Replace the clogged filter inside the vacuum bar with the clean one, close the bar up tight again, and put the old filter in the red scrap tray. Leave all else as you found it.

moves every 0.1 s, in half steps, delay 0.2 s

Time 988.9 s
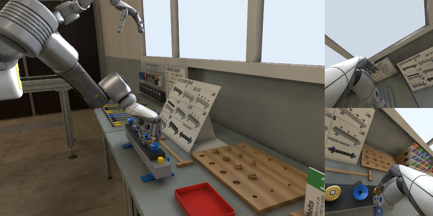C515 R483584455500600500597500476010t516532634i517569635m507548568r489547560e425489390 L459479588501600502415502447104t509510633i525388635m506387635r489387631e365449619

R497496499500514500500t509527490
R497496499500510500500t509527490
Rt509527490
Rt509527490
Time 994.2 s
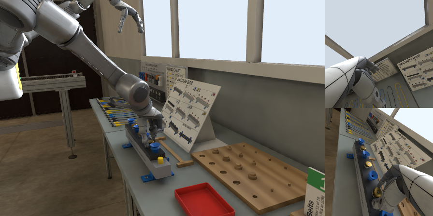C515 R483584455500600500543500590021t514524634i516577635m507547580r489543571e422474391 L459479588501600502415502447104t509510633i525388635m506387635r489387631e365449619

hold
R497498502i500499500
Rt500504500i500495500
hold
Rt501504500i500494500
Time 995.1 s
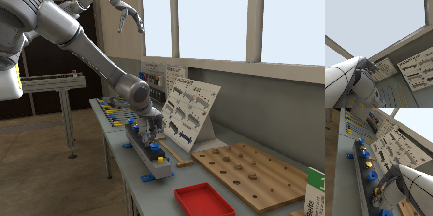C515 R483584455500600500543500590014t515529634i516570636m507547580r489543571e422474391 L459479588501600502415502447104t509510633i525388635m506387635r489387631e365449619

Rt502518495i503482494m500500497r500501497
Rt503528491i505473489m500500496r500500497
Rt503528490i505473489r500500497
Rt503529490i503472488m500500497r500500497
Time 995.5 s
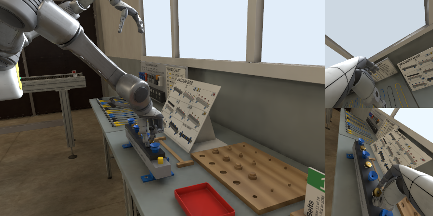C515 R483584455500600500543500590011t515530634i519568636m507547578r489544569e422474391 L459479588501600502415502447104t509510633i525388635m506387635r489387631e365449619

Rt503528490i496472488m500500497r500500497
R496496501500508500500t504528490i496473488m500500497r500500497
R501498497499518498500t504529490m500500497r500501497
R502498499499524498500t504525492i501475490m500500497r500501497
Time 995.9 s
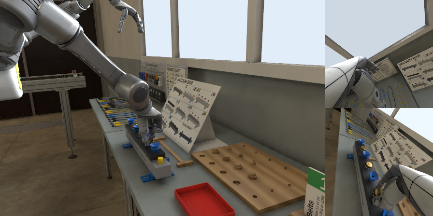C515 R483584455500600500544500590010t515531634i520567636m507547574r489544565e422474391 L459479588501600502415502447104t509510633i525388635m506387635r489387631e365449619

R500496500500524500500t505528490i502472488m500500497r500501497
R500496500502524499500t505528490m500500497r500501498
R501498497502524499500t505529490i505473489m500501497r500501498
R499498498502526499500t505529490r500501499
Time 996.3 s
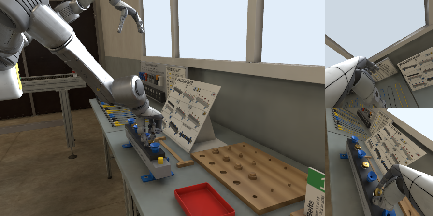C515 R483584455499600499559501581010t515531634i517567636m507547570r489545561e420475389 L459479588501600502415502447104t509510633i525388635m506387635r489387631e365449619

R499496498501526497500
R501496497501526497500
R501496497502524499500
R499496498500518500500
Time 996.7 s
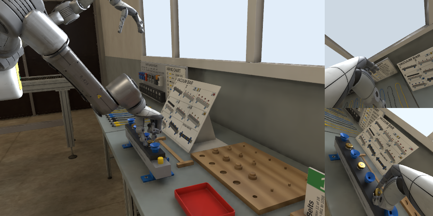C515 R483584456500600499572501570010t515531634i517567636m507548568r489546560e418478387 L459479588501600502415502447104t509510633i525388635m506387635r489387631e365449619

hold
hold
R499496498502508499500
R499496498502514499500
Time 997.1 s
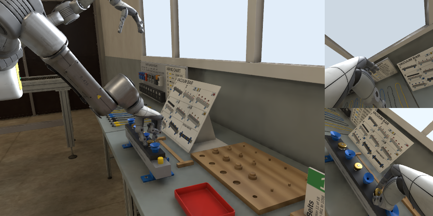C515 R483584456499600499577501564010t515531634i517567636m507548568r489546560e418478387 L459479588501600502415502447104t509510633i525388635m506387635r489387631e365449619

R498496497499516498500
R498496497499518498500
R499496498500518500500
R499498498500516500500
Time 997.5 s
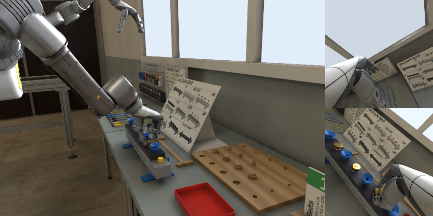C515 R483584456500600499583500556010t515531634i517568636m507548568r489546560e418478387 L459479588501600502415502447104t509510633i525388635m506387635r489387631e365449619

R499498498499510498500
hold
hold
R498498497500508500500
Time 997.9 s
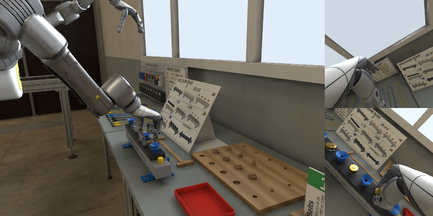C515 R483584456500600499587500550010t515531634i517567636m507548568r489546560e418479387 L459479588501600502415502447104t509510633i525388635m506387635r489387631e365449619

R499498496500514500500
R499498496500516500500
R498498497500518500500
R498498497500518500500
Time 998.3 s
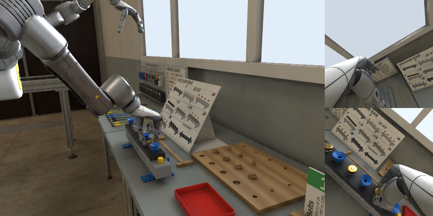C515 R483584456500600500590500544010t515531634i518567636m507548568r489546560e418479387 L459479588501600502415502447104t509510633i525388635m506387635r489387631e365449619

R498498497497516499500
R498498497497510499500
hold
R498496497500502500500
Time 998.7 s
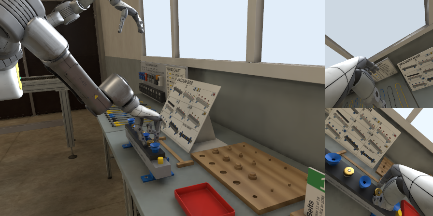C515 R483584456500600499594501534010t515531634i518567636m507548568r489546560e419480387 L459479588501600502415502447104t509510633i525388635m506387635r489387631e365449619

hold
R498498497500502500500
R498498497500508500500
R497498495500514500500
R497498495499518498500
R497498495499518498500
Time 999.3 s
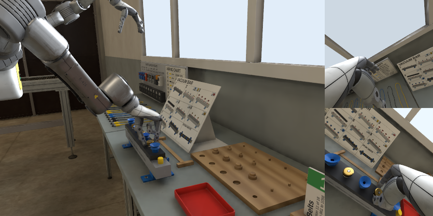C515 R483584456499600500595501531010t515531634i518567636m507548568r489546560e419480387 L459479588501600502415502447104t509510633i525388635m506387635r489387631e365449619

R498498497498518501500
R498498497498516501500
R497496495500512500500
hold
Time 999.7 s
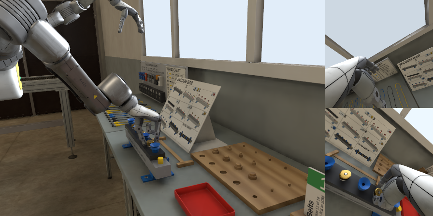C515 R483584456499600500598501520010t515532634i518567636m507548568r489546560e420482387 L459479588501600502415502447104t509510633i525388635m506387635r489387631e365449619

R497498495
hold
Rt507528490m500501500r500501500
R497498495497508499500t507528490
R497498495497514499500t507528490
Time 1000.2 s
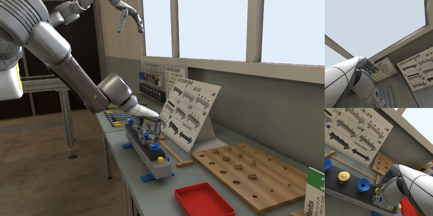C515 R483584456499600500599500517010t515532634i518568636m507548568r489546560e420482387 L459479588501600502415502447104t509510633i525388635m506387635r489387631e365449619

R497498495500518500500t507528490
R497498495500518500500t507528490
R497498495498518501500t507528490
R497498495498516501500t507528490
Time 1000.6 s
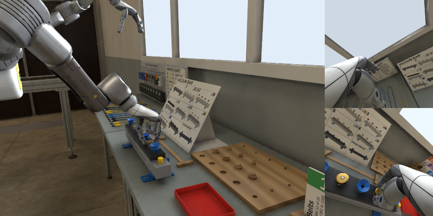C515 R483584456500600500600500509010t515532634i518568636m507549568r489547560e421483388 L459479588501600502415502447104t509510633i525388635m506387635r489387631e365449619

R497498495499512498500t507527490
Rt507528490
Rt507528490
Rt507528490
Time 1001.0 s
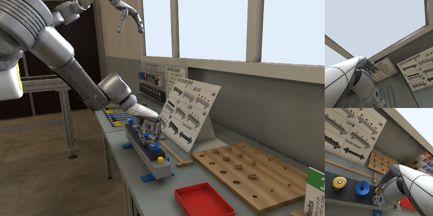C515 R483584456500600500600500500010t515532634i518567636m507549568r489547560e422485388 L459479588501600502415502447104t509510633i525388635m506387635r489387631e365449619

R497498499500500500500t508528490
Rt508528490
Rt508528490
Rt508528490
R497498499500500500500t508528490
Rt508528490
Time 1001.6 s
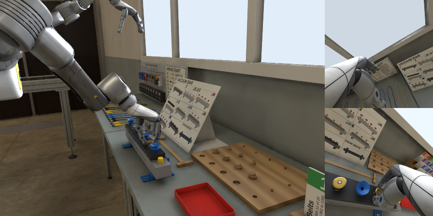C515 R483584456500600500600500501010t515532634i518567636m507549568r489547560e422485388 L459479588501600502415502447104t509510633i525388635m506387635r489387631e365449619

Rt508528490
R497498499t508528490
R497498499500500500500t508528490
Rt508528490
Rt509528490
Rt509528490
Rt509528490
